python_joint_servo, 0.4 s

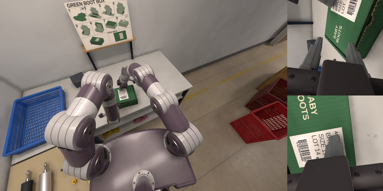R joints -20 68 5 59 29 40 -97, 576 75 102, 6 35 -93, 99 9 10, 0. L joints -22 26 53 115 25 -70 -84, 440 130 148, 84 8 -53, -53 -5 -85, 50. Torso joints 775. Base. Head -11 57. Camera 13 -13 838, 53 -11 -84, -20 -98 0
right.servo_j([-0.355, 1.194, 0.083, 1.036, 0.501, 0.698, -1.691])
right.gripper.move(0.000)
left.servo_j([-0.389, 0.451, 0.917, 2.002, 0.434, -1.215, -1.459])
left.gripper.move(0.050)
torso.move(0.775)
base.move(0.000, 0.000, 0.000)
head.move(-0.199, 0.999)

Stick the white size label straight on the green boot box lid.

right.servo_j([-0.361, 1.162, 0.125, 1.093, 0.539, 0.642, -1.735])
left.servo_j([0.141, 0.333, 0.896, 2.120, -0.042, -1.180, -1.579])
